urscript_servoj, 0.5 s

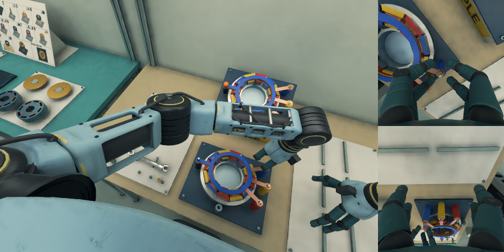R joints 81 86 -106 123 -92 60 36, 351 -291 987, 0 26 -97, -100 1 0, 112, tips 19 -66 132, 19 66 131, -19 66 131, -19 -66 131. L joints 65 -12 -83 65 59 -93 -145, 422 -125 990, 5 6 -100, 76 -65 0, 20, tips 19 18 131, 19 -18 131, -19 -19 131, -19 19 131. Torso joints 842. Base. Camera 119 24 1530, 51 21 -83, 38 -93 0
servoj([1.4075, 1.4972, -1.8490, 2.1543, -1.6135, 1.0521, 0.6221]) # right
rq_move(0) # right
set_thumb([0.019, -0.066, 0.132]) # right
set_index([0.019, 0.066, 0.131]) # right
set_middle([-0.019, 0.066, 0.131]) # right
set_ring([-0.019, -0.066, 0.131]) # right
servoj([1.1303, -0.2124, -1.4454, 1.1334, 1.0255, -1.6223, -2.5385]) # left
rq_move(208) # left
set_thumb([0.019, 0.018, 0.131]) # left
set_index([0.019, -0.018, 0.131]) # left
set_middle([-0.019, -0.019, 0.131]) # left
set_ring([-0.019, 0.019, 0.131]) # left
set_torso([0.842])
set_base([0.000, 0.000, 0.0000])

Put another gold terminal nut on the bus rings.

servoj([1.4049, 1.4933, -1.8510, 2.1504, -1.6152, 1.0484, 0.6225]) # right
set_index([0.019, 0.066, 0.132]) # right
set_middle([-0.019, 0.066, 0.132]) # right
set_ring([-0.019, -0.067, 0.131]) # right
servoj([0.8691, -0.2854, -1.1204, 1.1437, 0.5875, -1.8179, -2.5988]) # left
set_torso([0.843])
set_base([0.000, 0.000, 0.0002])
